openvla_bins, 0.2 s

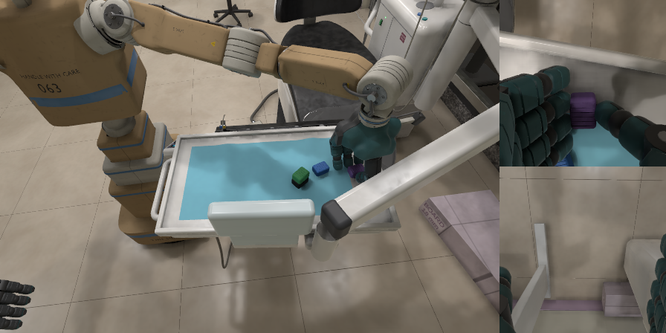R -718 390 710, 10 57 81, 99 -13 -3, 156, tips 0 -96 181, 43 93 184, 14 93 184, -14 93 184, -43 93 184. L 283 1 683, 16 57 81, 17 79 -59, 25, tips 0 27 180, 43 -24 183, 14 -24 183, -14 -24 183, -43 -24 183. Camera 1450, -10 -58 -81

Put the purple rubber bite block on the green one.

128 128 128 128 128 128 255 128 128 128 128 128 128 128 128 128 128 128 128 128 128 128 120 117 112 127 136 142 16 128 128 128 128 128 128 128 128 128 128 128 128 128 128 128
